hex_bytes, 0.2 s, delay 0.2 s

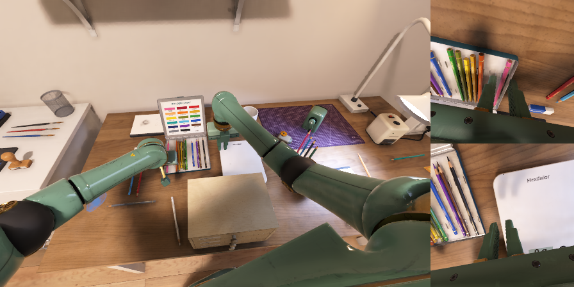R 28 543 439, 0 100 0, 99 0 14, 12. L -199 599 400, -6 89 45, -99 0 -13, 20. Base. Head -22 50. Camera 625, 0 77 64, 100 0 0

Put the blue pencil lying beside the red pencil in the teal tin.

800800800800800800E30800800800800800800E30800800800800800
